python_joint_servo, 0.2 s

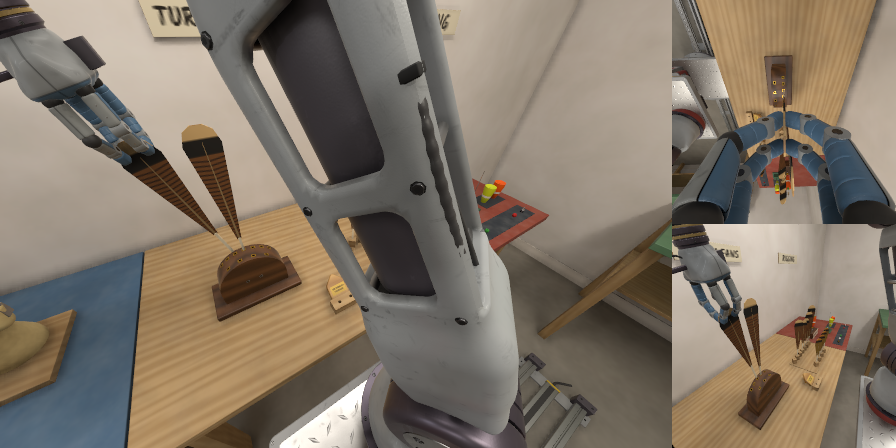R joints -34 21 73 -13 94 34, 749 251 443, 2 -25 -97, 100 0 2, 0, tips 18 -5 146, 18 6 145, -18 6 146, -18 -5 146. Torso joints 430. Base. Camera 276 147 590, 65 -38 -65, -51 -86 0
arm.servo_j([-0.588, 0.368, 1.268, -0.222, 1.635, 0.595])
arm.gripper.move(0.000)
arm.move_thumb(0.018, -0.005, 0.146)
arm.move_index(0.018, 0.006, 0.145)
arm.move_middle(-0.018, 0.006, 0.146)
arm.move_ring(-0.018, -0.005, 0.146)
torso.move(0.430)
base.move(0.000, 0.000, 0.000)

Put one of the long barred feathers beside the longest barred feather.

arm.servo_j([-0.588, 0.362, 1.285, -0.222, 1.625, 0.597])
arm.move_thumb(0.018, 0.023, 0.127)
arm.move_index(0.018, -0.031, 0.118)
arm.move_middle(-0.018, -0.034, 0.115)
arm.move_ring(-0.018, 0.035, 0.114)
